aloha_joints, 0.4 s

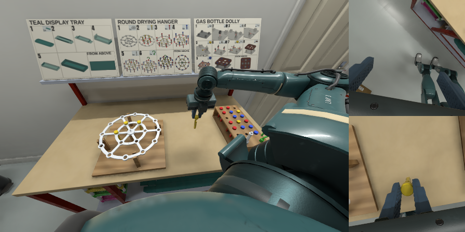R joints 108 88 -110 127 78 -85 70, 363 -389 1042, 18 -11 -98, -51 -86 0, 20. L joints -24 116 29 103 114 -87 24, 406 398 1162, 0 0 -100, 0 -100 0, 110. Torso joints 475. Base. Head -37 42. Camera 96 -51 1410, 59 -45 -67, -61 -79 0
[-0.413, 2.025, 0.501, 1.797, 1.984, -1.523, 0.421, 1.00, 1.889, 1.539, -1.912, 2.218, 1.363, -1.477, 1.224, 0.19, 0.475, 0.000, 0.000, 0.000, -0.653, 0.728]

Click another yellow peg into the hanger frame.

[-0.412, 2.025, 0.502, 1.796, 1.985, -1.524, 0.420, 1.00, 1.873, 1.155, -1.937, 2.081, 1.418, -1.409, 1.466, 0.00, 0.475, 0.000, 0.000, 0.000, -0.652, 0.728]
